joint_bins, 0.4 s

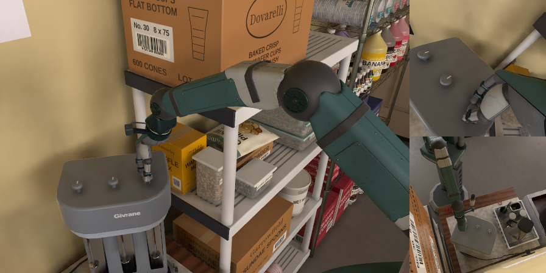R joints -46 48 69 40 31, 508 514 1226, -33 10 -94, 90 34 -28, 17, tips 17 12 126, 20 43 117, 5 44 115. Torso joints 891. Camera -261 407 1807, 85 -6 -52, -8 -100 0

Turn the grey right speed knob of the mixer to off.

126 133 117 135 92 3 128 131 128 128 126 127 128 127 128 128
